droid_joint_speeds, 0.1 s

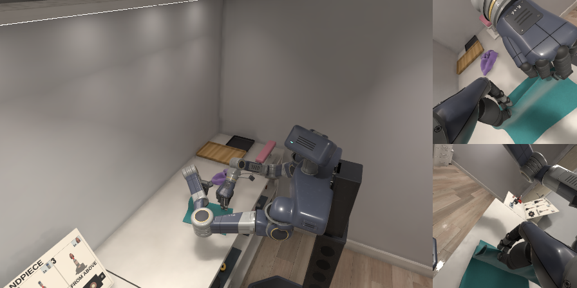R joints 38 54 -68 106 82 -75 -31, 400 1 121, 2 19 -98, 5 98 19, 2, tips 15 33 125, 24 51 126, 7 50 126, -10 43 56, -22 42 51. L joints 16 85 -81 63 102 -76 -50, 537 -1 121, 1 14 -99, 8 99 14, 0, tips 14 -34 124, 24 -49 125, 7 -49 125, -10 -43 56, -22 -42 51. Torso joints 521. Base. Camera -35 1060 1179, 37 -78 -51, -90 -44 2

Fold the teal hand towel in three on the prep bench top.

[0.41, -0.38, -0.09, 0.01, 0.06, 0.03, -0.51, 1.00, 0.000, 0.000, 0.000, 0.000, 0.000, 0.000, 0.000, 0.000, 0.000, 0.000, 0.000, 0.000, 0.000, 0.000, 0.000, -0.24, -0.05, -0.10, -0.12, -0.17, 0.09, 0.11, 1.00, 0.000, 0.000, 0.000, 0.000, 0.000, 0.000, 0.000, 0.000, 0.000, 0.000, 0.000, 0.000, 0.000, 0.000, 0.000, 0.000, 0.000, 0.000, 0.00]
